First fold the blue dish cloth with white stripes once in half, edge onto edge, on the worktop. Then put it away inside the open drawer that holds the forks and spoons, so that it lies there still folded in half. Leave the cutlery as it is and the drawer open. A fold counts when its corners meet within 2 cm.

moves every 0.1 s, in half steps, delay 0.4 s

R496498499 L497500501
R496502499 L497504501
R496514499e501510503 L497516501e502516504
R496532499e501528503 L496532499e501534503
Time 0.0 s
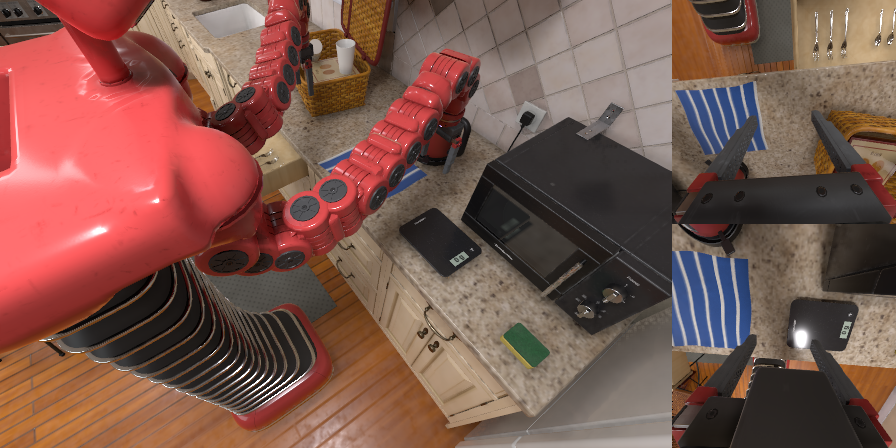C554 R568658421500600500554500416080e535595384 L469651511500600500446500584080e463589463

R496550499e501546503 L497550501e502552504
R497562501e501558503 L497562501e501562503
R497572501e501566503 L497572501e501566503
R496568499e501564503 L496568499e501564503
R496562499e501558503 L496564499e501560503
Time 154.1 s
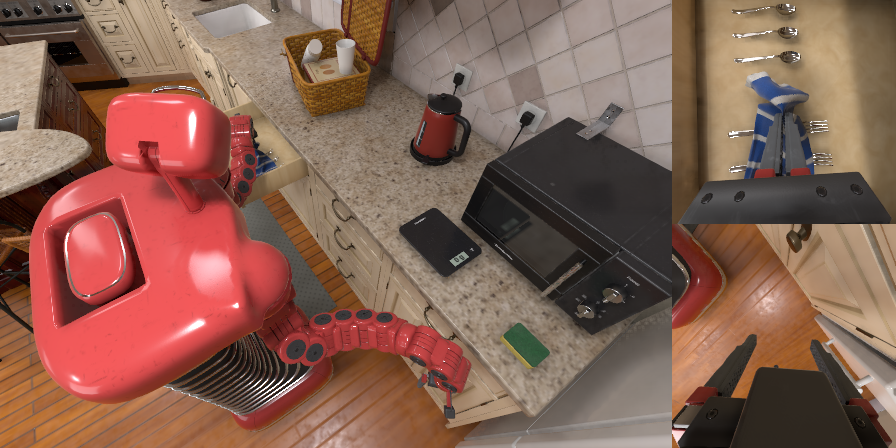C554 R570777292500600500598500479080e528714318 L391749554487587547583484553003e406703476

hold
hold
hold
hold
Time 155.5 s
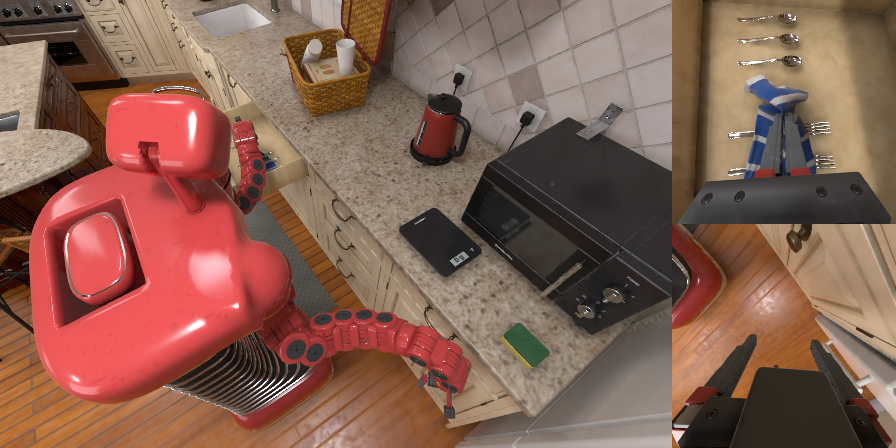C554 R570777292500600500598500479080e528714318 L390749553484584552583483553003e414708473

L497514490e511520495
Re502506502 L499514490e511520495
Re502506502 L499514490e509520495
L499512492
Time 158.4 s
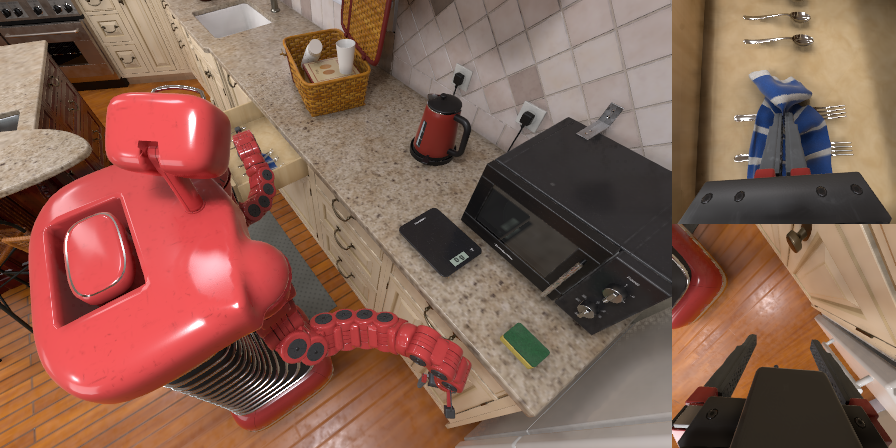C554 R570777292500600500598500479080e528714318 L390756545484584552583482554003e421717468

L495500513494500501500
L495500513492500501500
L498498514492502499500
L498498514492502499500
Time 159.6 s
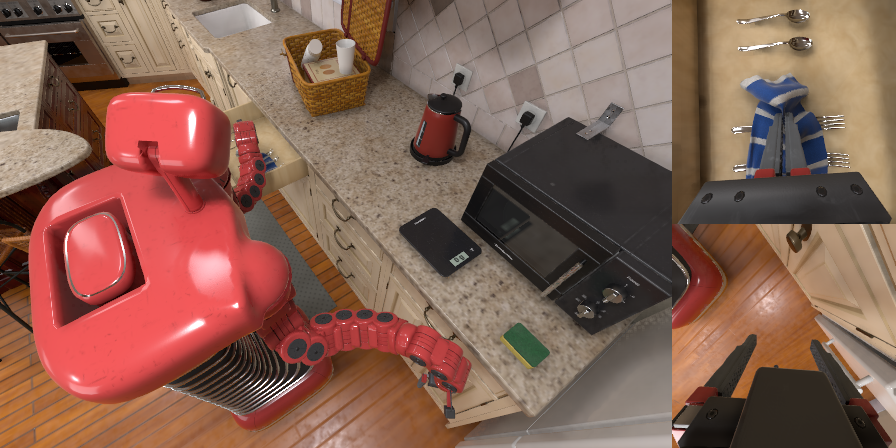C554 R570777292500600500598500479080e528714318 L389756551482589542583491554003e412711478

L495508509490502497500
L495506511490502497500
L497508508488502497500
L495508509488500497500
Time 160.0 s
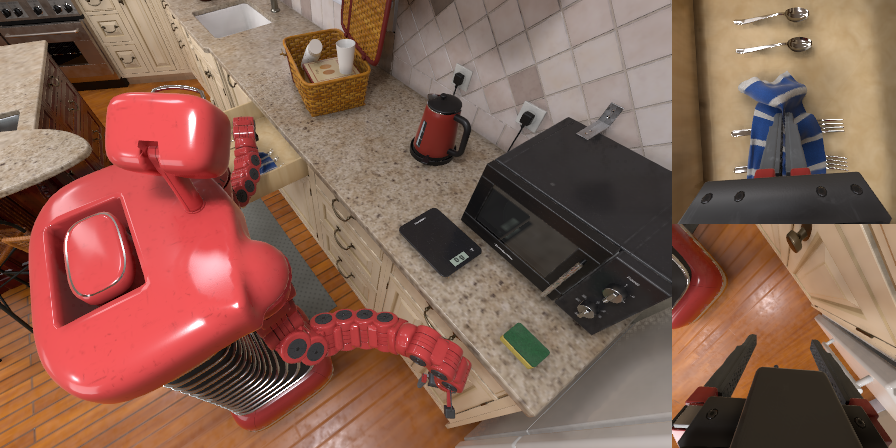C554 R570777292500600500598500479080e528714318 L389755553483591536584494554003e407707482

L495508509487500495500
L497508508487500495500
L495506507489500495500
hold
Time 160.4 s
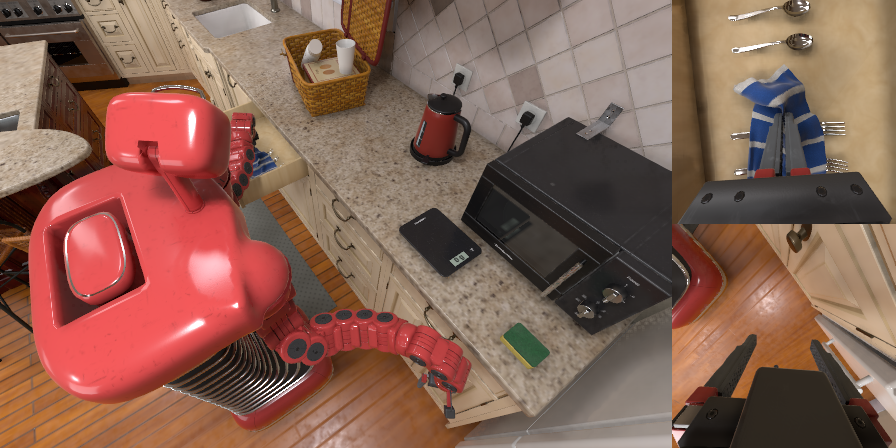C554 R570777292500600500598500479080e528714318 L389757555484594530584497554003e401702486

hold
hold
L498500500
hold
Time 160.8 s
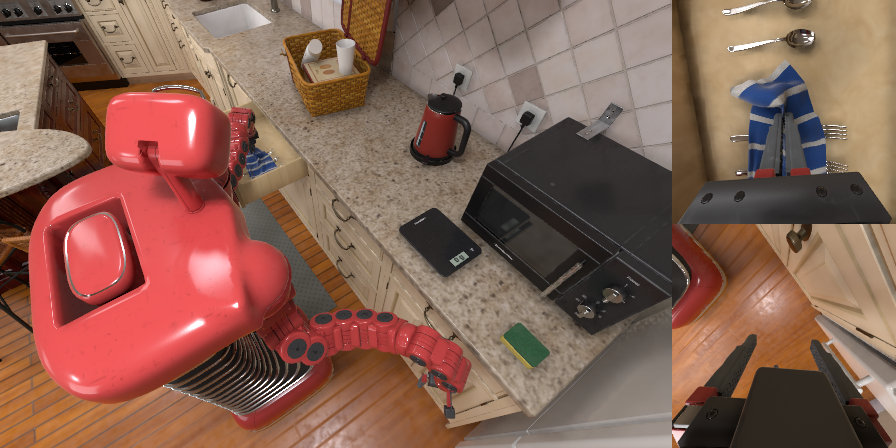C554 R570777292500600500598500479080e528714318 L388759556485596523584500554003e396696491

hold
L498504500
L498508500
L498510502498500498500
L498512502
L498512500
L500512500498500500500
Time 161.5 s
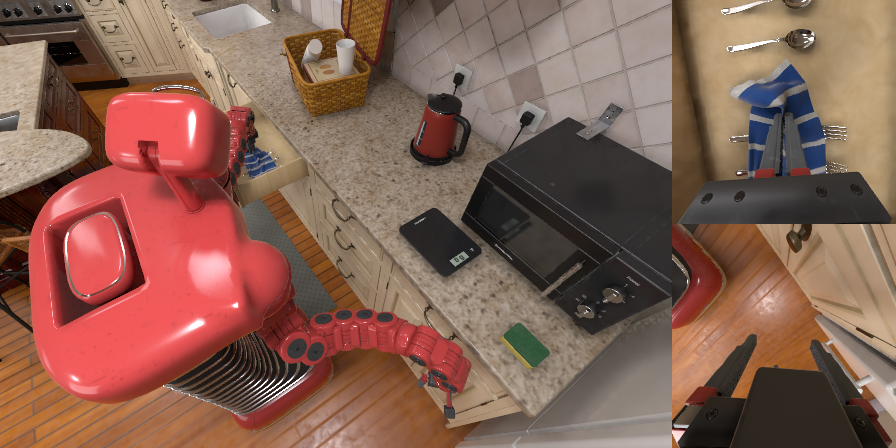C554 R570777292500600500598500479080e528714318 L388759556486597522584500554003e395695492

L498512500
L498510500498500498500
L496510502
L496510502
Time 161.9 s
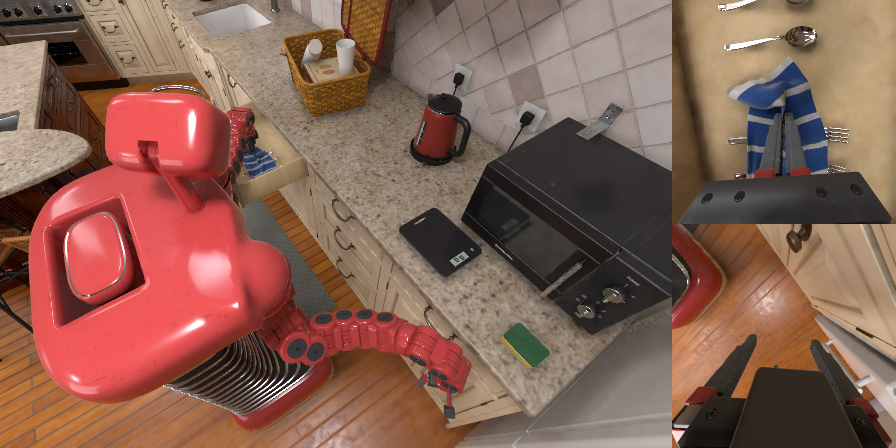C554 R570777292500600500598500479080e528714318 L388761557487597521584500554003e395694493

L496510502498500498500
L496510502
L496508500
hold
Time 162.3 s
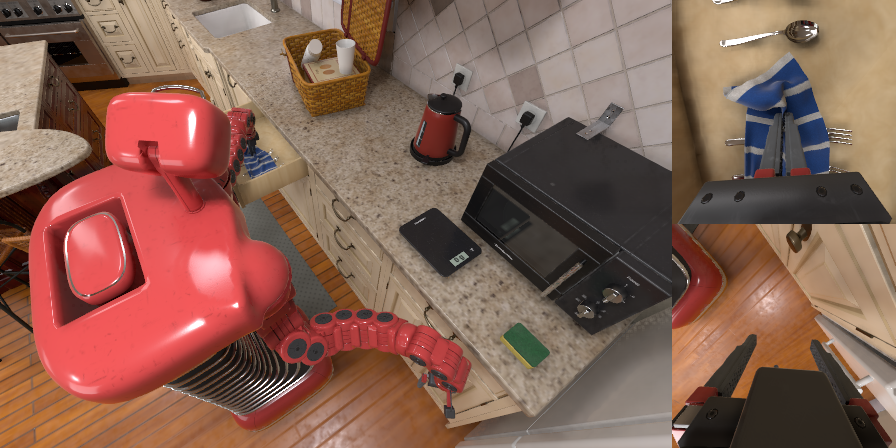C554 R570777292500600500598500479080e528714318 L388763556487597520584500554003e395694494

L498500500
hold
hold
hold
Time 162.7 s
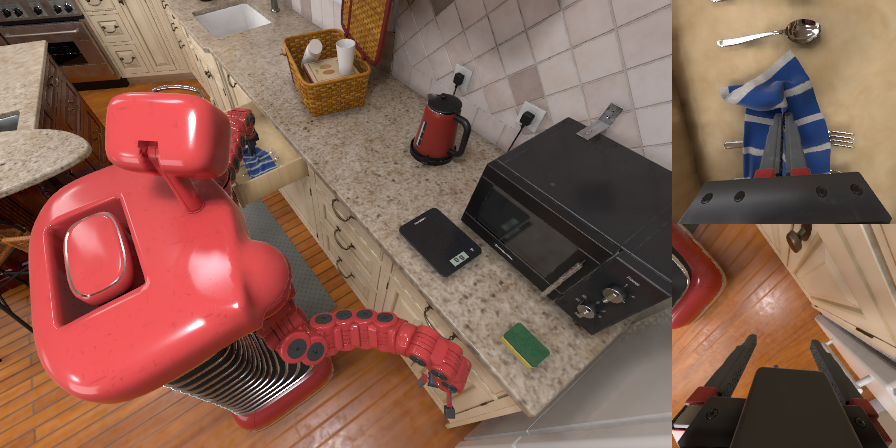C554 R570777292500600500598500479080e528714318 L388764557488597519584500554003e394693495

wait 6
L498502498500500500514
L498502498500500500504
L498504500500500500507
L498504500
L498504500500500500504
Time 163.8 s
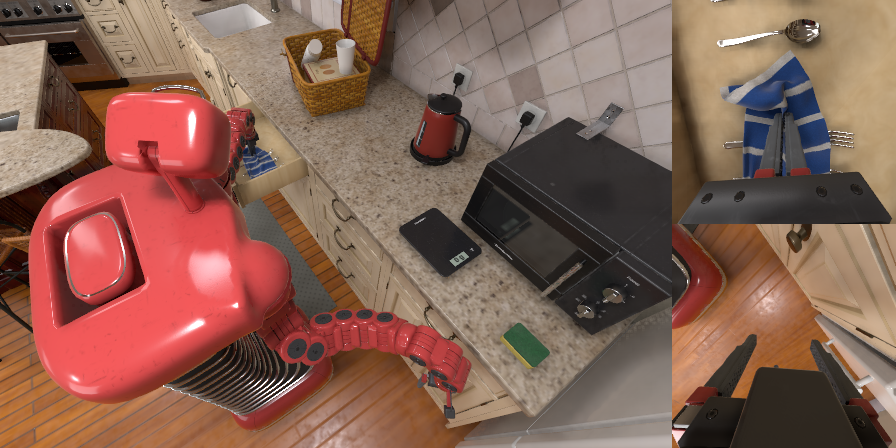C554 R570777292500600500598500479080e528714318 L388764557488597519584500554003e394693495

hold
L498506500500500500506
hold
L498506500500500500506
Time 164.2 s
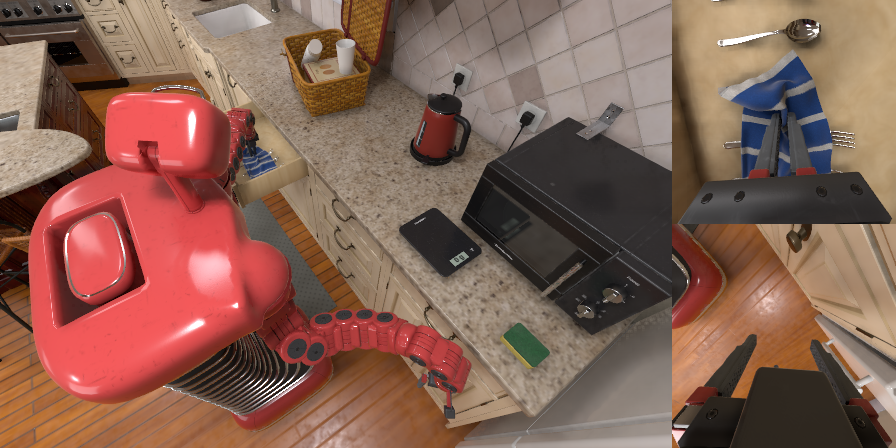C554 R570777292500600500598500479080e528714318 L388764557488597519584500554010e394693495

hold
L498504500500500500506
L498506500
L498506500500500500506
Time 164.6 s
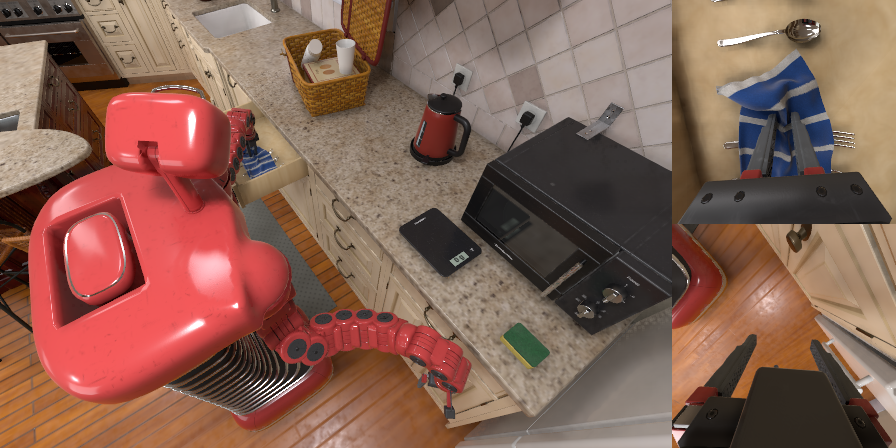C554 R570777292500600500598500479080e528714318 L388764557488597519584500554020e394693495

hold
L496506500498500500506
hold
L498506500500500500505
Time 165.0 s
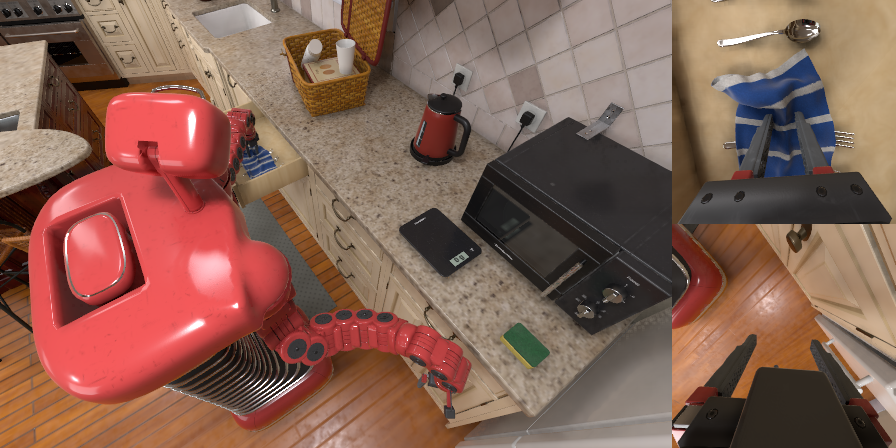C554 R570777292500600500598500479080e528714318 L388764557488597520584500554032e394694494

L498504500
L498506500
hold
hold
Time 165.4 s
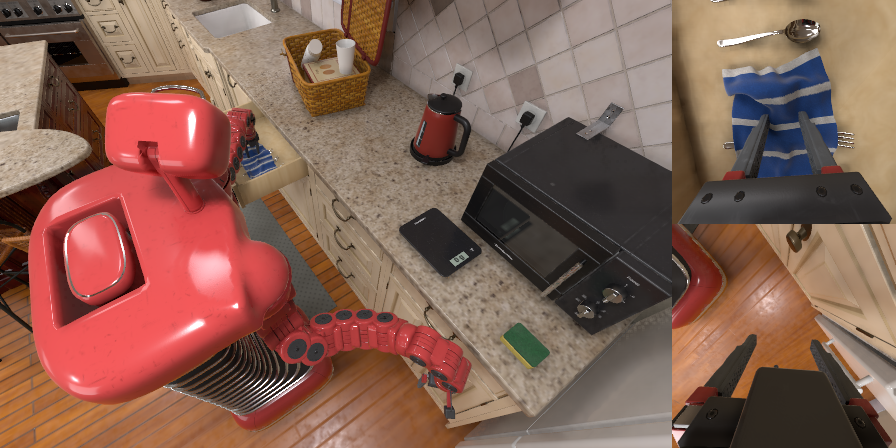C554 R570777292500600500598500479080e528714318 L388764557487597519584500554043e394693495

hold
hold
hold
hold
hold
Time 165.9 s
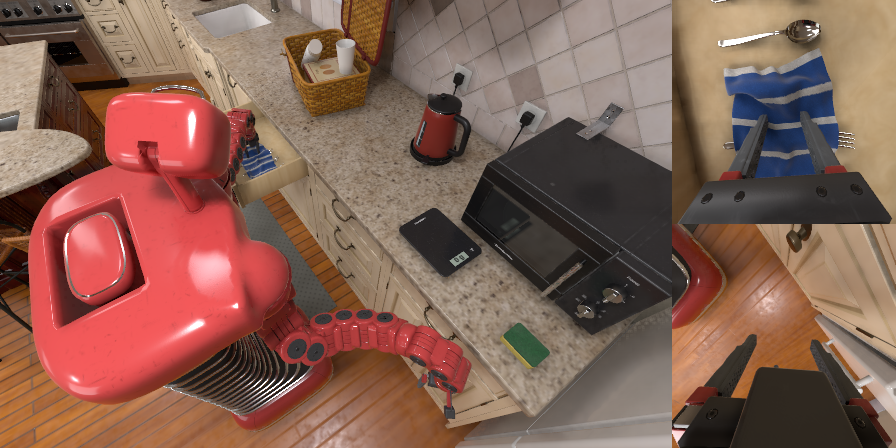C554 R570777292500600500598500479080e528714318 L388764557487597520584500554047e394694494

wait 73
L498494500
L498488500
L498480500
L498476498
L496474500
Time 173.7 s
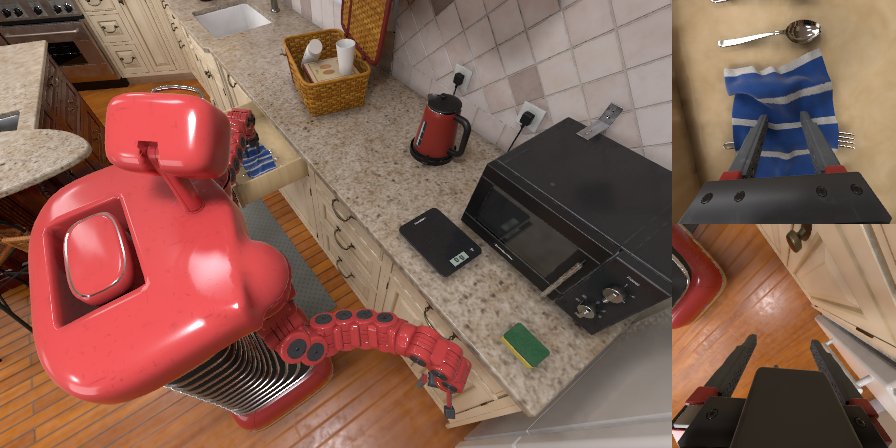C554 R570777292500600500598500479080e528714318 L388764557487597520584500554047e394694494

L496476502
L494476505502500502500
L490480503502500502492
L484482504504500504500
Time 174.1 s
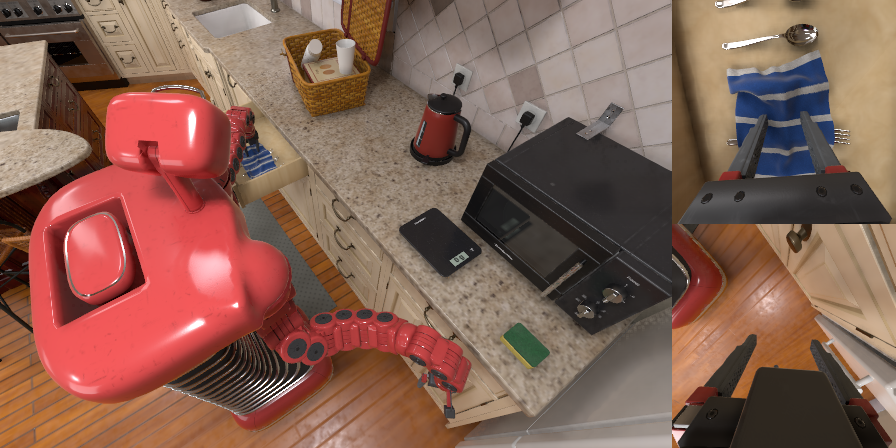C554 R570776292500600500598500479080e528714318 L388761557487597520584500554048e394693494

L481482506504500504484
L475482509506500503500
L469482510509500505492
L463484510509500505500
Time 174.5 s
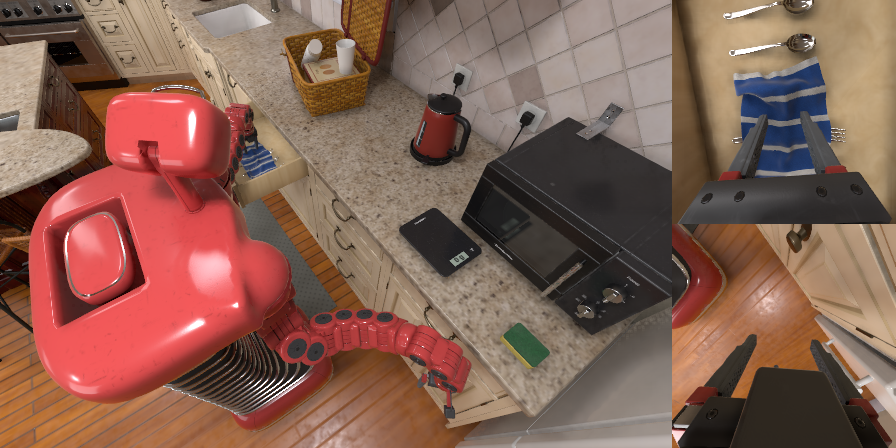C554 R570777292500600500598500479080e528714318 L387757557486597521584500554048e394691494

L459488511509500507492
L459490511509500507500
L461492510509500507494
L465496510509500505500
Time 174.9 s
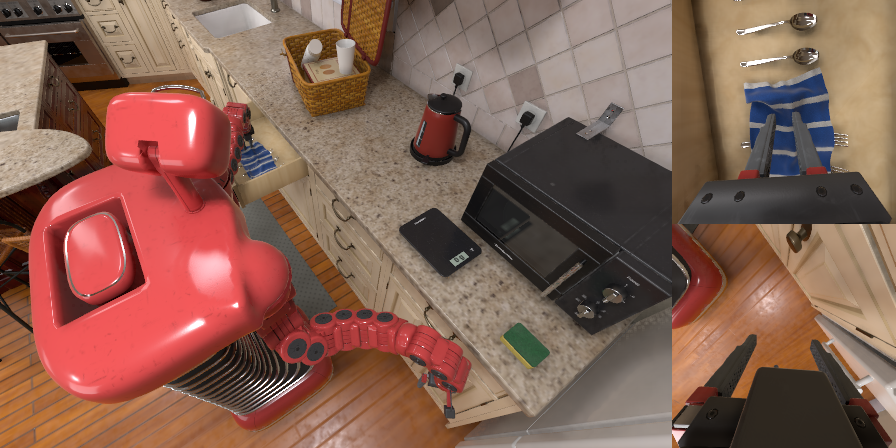C554 R570777292500600500598500479080e528714318 L383754559484596525584500554024e393691493

L467500512509500505500
L469504510509500505500
L471508509508500503491
L471510507506500503500
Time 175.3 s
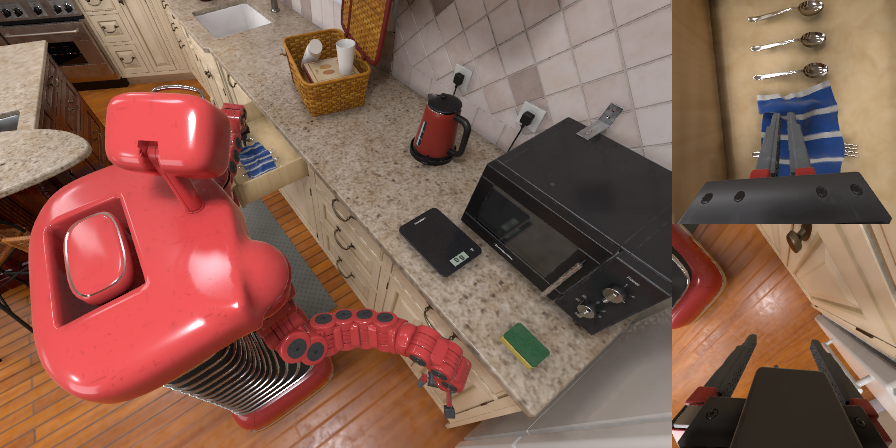C554 R570777292500600500598500479080e528714318 L377752560481594529584501554009e391692491

L470512505506500503500
L470514505506500503500
L472516505506500503500
L480514502
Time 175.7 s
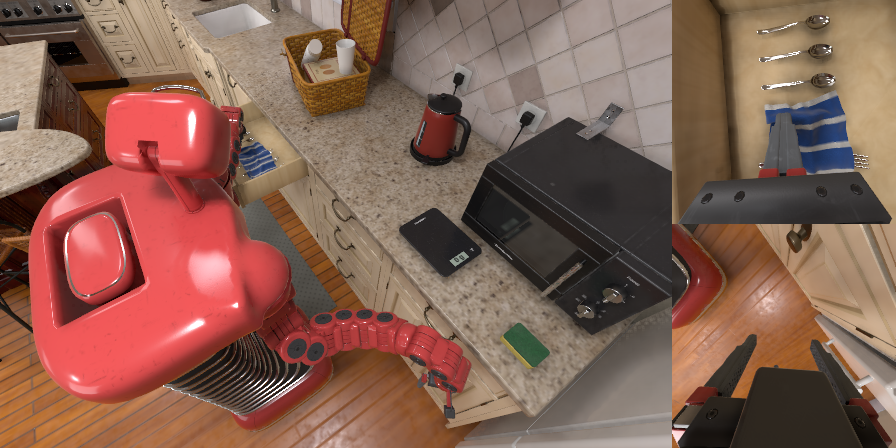C554 R570777292500600500598500479080e528714318 L372753562478592533584500554000e389695490

L488508501502500502500
hold
hold
hold
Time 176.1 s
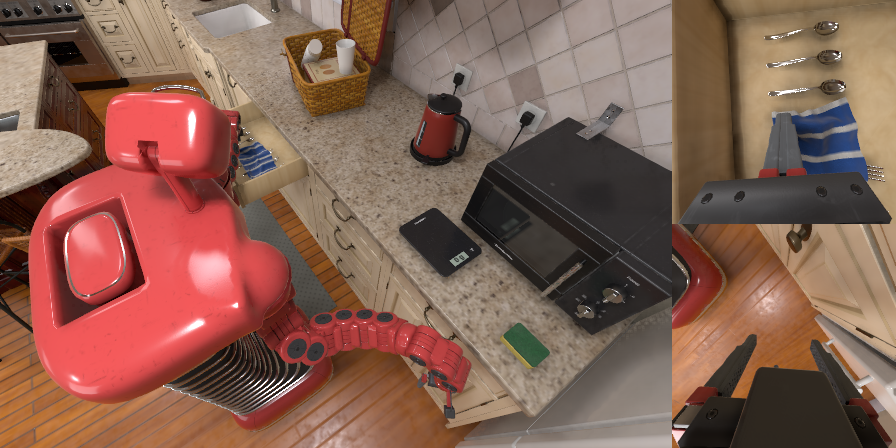C554 R570777292500600500598500479080e528714318 L367755563476590537584500554000e387698489

L500502500
L498506500
L498508498
L498512498
L498512498
L498514500502500500500
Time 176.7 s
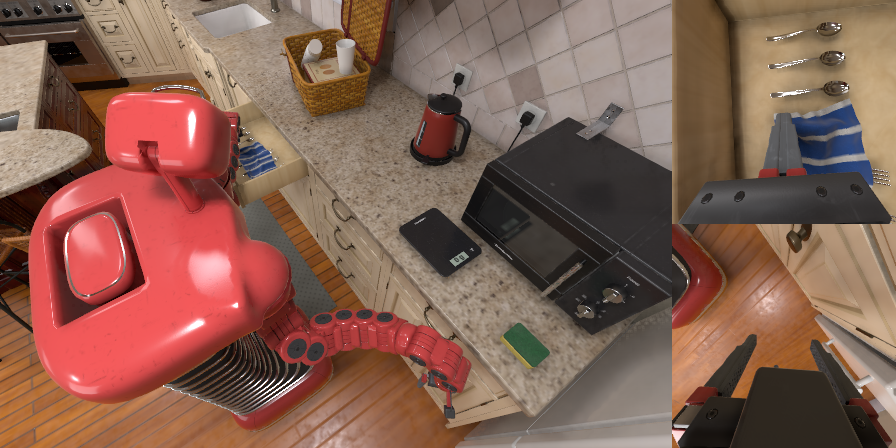C554 R570777292500600500598500479080e528714318 L366756563476590537584500554000e387699489

L498514500
L500514500
L498512500
L498512502500500502500
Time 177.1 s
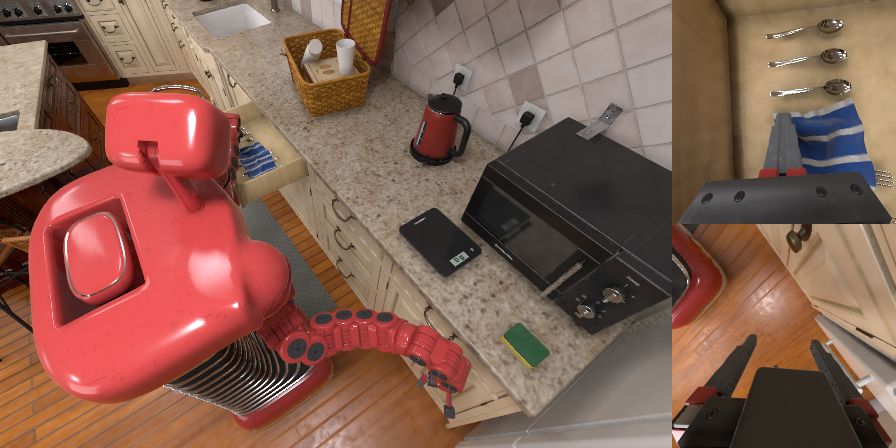C554 R570777292500600500598500479080e528714318 L366757563476590537584500554000e387700488

L496512502
L498512502
L498512502502500500500
L498512500
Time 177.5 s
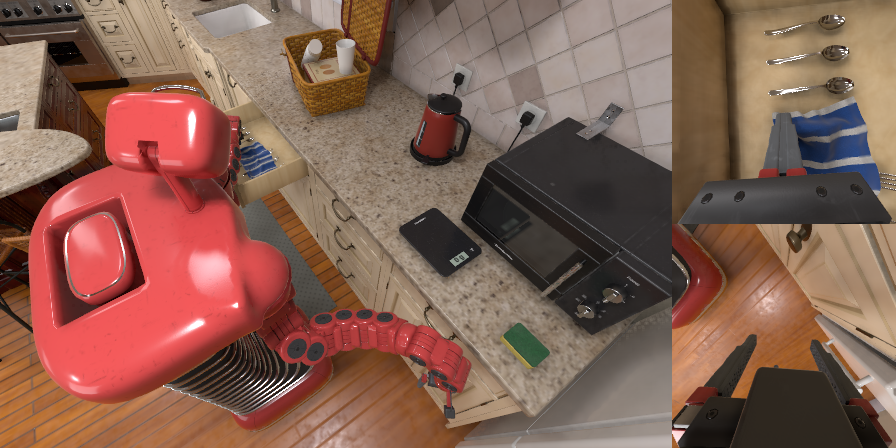C554 R570777292500600500598500479080e528714318 L366759563476589538584500554000e388703488

L498514500
L498514500
L498514500
L500510500
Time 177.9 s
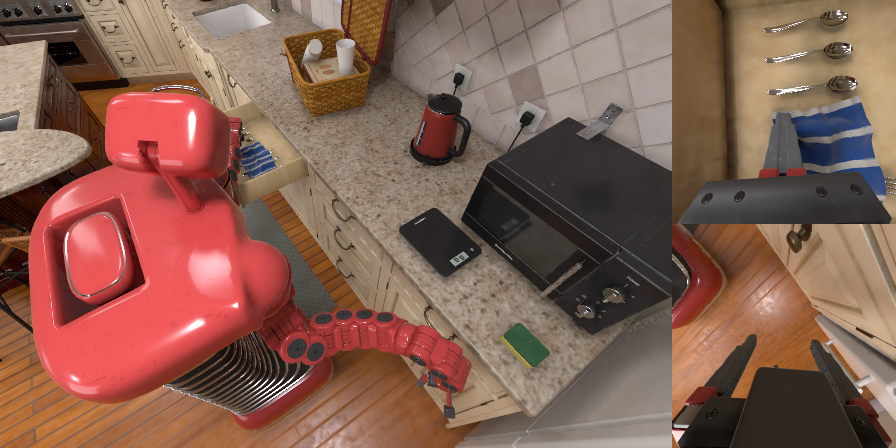C554 R570777292500600500598500479080e528714318 L366762563475589538584500554000e388704488

L498500500
hold
hold
hold
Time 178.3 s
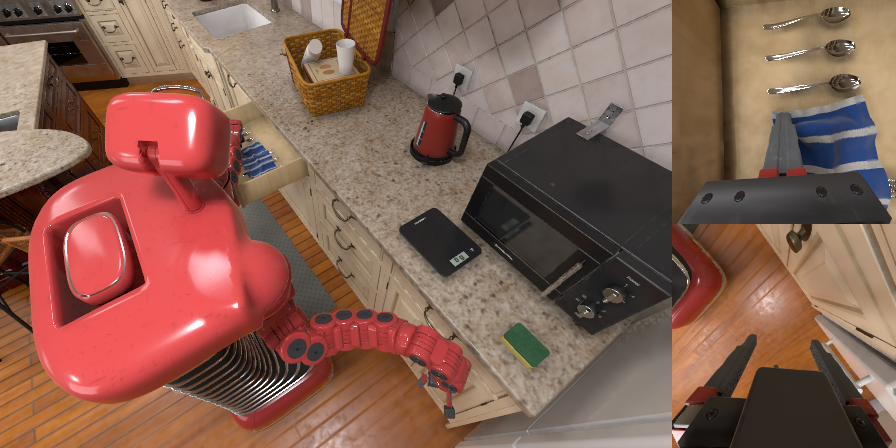C554 R570777292500600500598500479080e528714318 L366763563475589539584500554000e388705487

hold
hold
hold
hold
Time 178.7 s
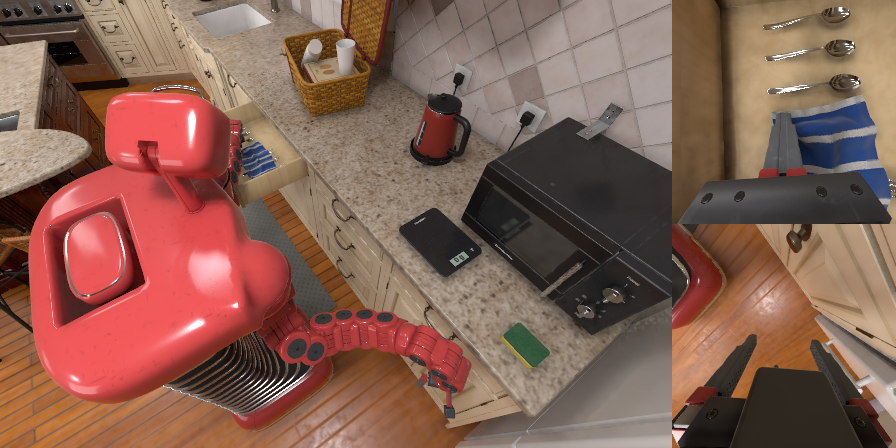C554 R570777292500600500598500479080e528714318 L366763563475589539584500554000e388705487

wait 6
L498502502
hold
L496502504
L495502507
L491502509
L491500509
L489500509
L491500507
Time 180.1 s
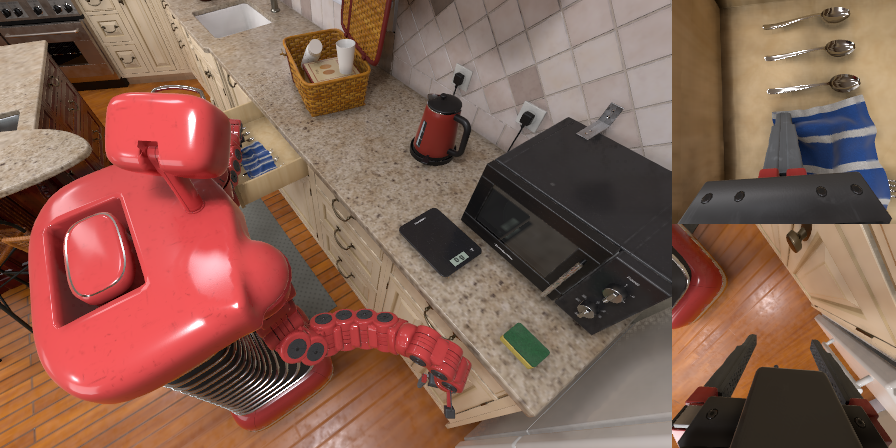C554 R570777292500600500598500479080e528714318 L366763564475589539584500554000e388705488

L491500505500500500500
L492500505
L491500507
L491502509
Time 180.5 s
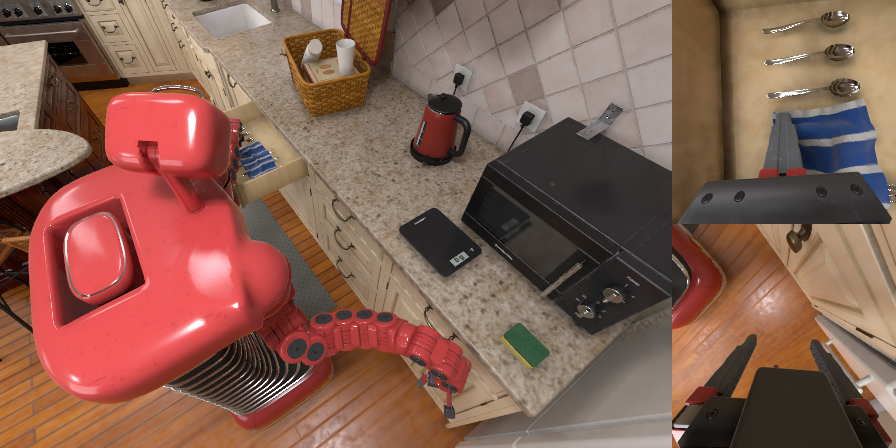C554 R570777292500600500598500479080e528714318 L366763565475589539584500554000e387703489

hold
hold
hold
hold
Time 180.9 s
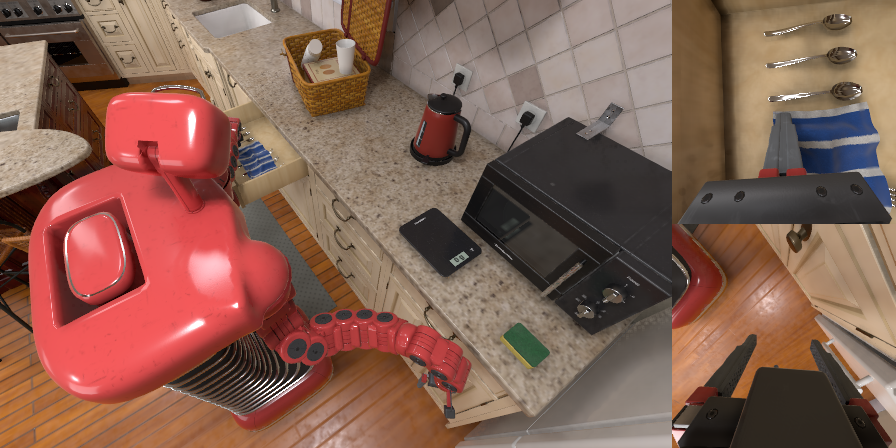C554 R570777292500600500598500479080e528714318 L364763566475589539584500554000e385701490

hold
hold
hold
hold
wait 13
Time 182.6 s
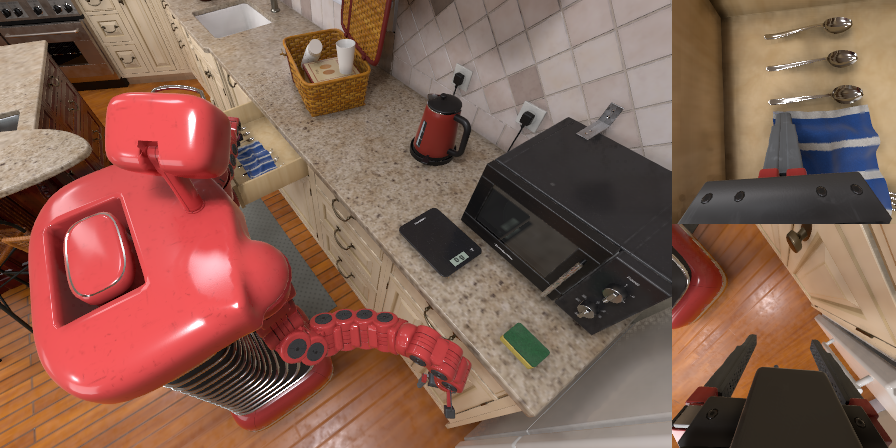C554 R570777292500600500598500479080e528714318 L364763567475589539584500554000e385700491

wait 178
L498494500
L498488502
L500482502502500500500
L502480500
L502480498
L504480500502500498500
L506482501
L513484505502500496500
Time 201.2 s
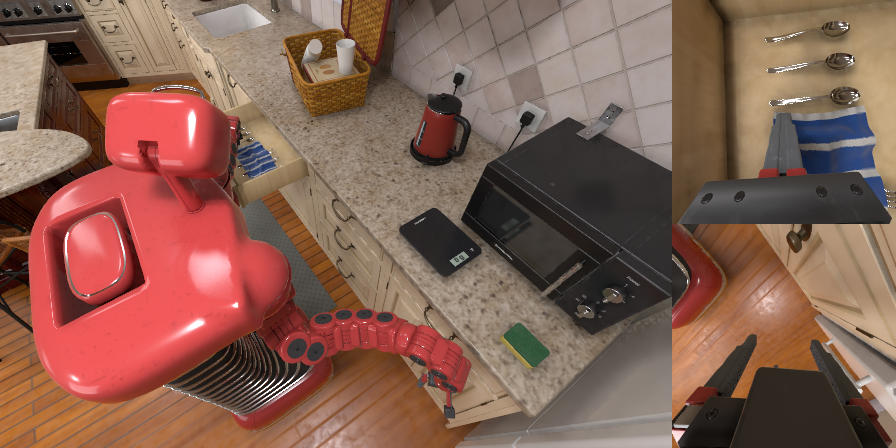C554 R570776292500600500598500479080e528714318 L364762567475588539584500554000e385700491

L521484510503500494500
L532484515505500491500
L538486520505500491500
L543488521505500491500
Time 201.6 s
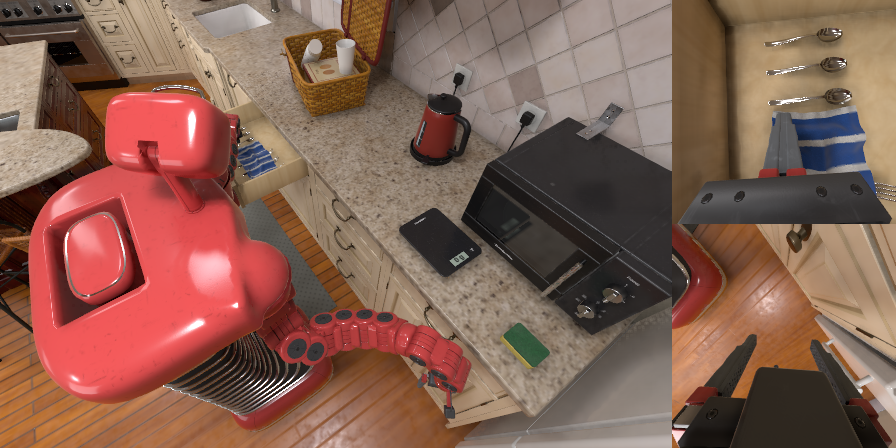C554 R570777292500600500598500479080e528714318 L365758567476588540584498554000e386700490

L545492521505500491500
L545496521505500489500
L542498519505500491500
L538500518505500491500
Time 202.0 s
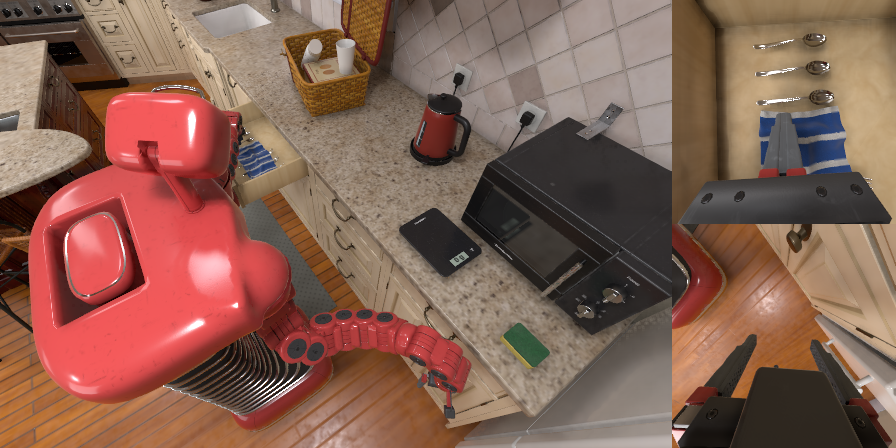C554 R570777292500600500598500479080e528714318 L370755569479588543584493554000e387698490

L536500516507500493500
L532502517505500493500
L532504519505500493500
L532504519505500493500
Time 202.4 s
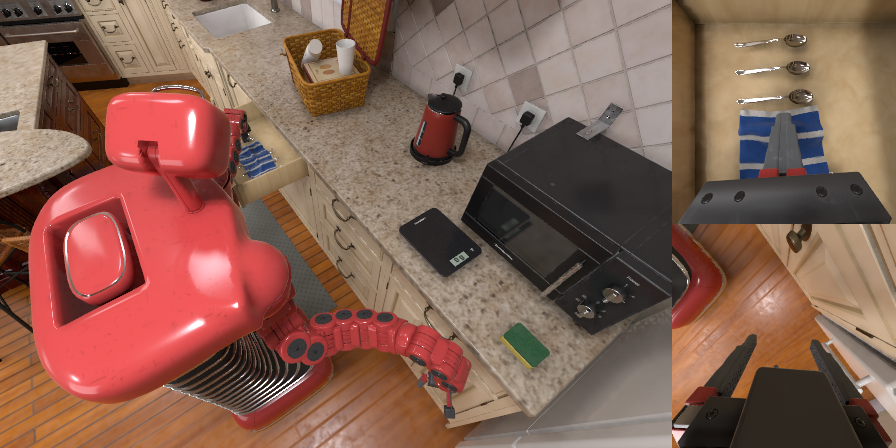C554 R570777292500600500598500479080e528714318 L378755573484588545583488554000e389696492

L532506519503500494500
L532506517503500494500
L521504512
L511500507
